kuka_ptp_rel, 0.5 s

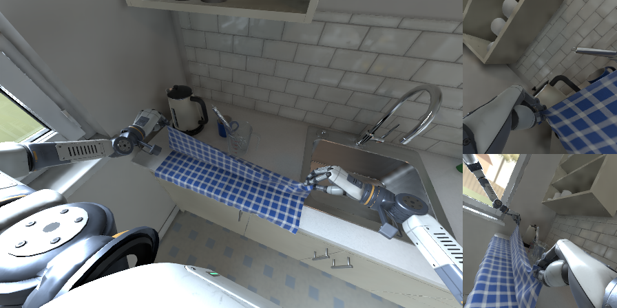R joints 26 54 -41 86 140 -53 -79, 426 -121 1060, 3 66 -75, 39 68 62, 0, tips 14 42 125, 22 50 126, 4 48 126, -12 47 122, -27 49 109. L joints 63 94 -102 99 116 30 -31, 465 475 1094, 64 18 -75, -76 -1 -65, 0, tips 15 -47 124, 28 -50 126, 3 -49 126, -13 -47 122, -28 -49 109. Torso joints 741. Head 22 52. Camera 109 28 1525, 57 23 -79, 38 -93 0

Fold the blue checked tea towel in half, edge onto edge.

R: PTP_REL {A1 -3.58, A2 -0.04, A3 1.05, A4 0.61, A5 -0.05, A6 -0.21, A7 -3.89}
L: PTP_REL {A1 -3.76, A2 0.62, A3 -2.70, A4 0.52, A5 -2.11, A6 1.92, A7 1.49}
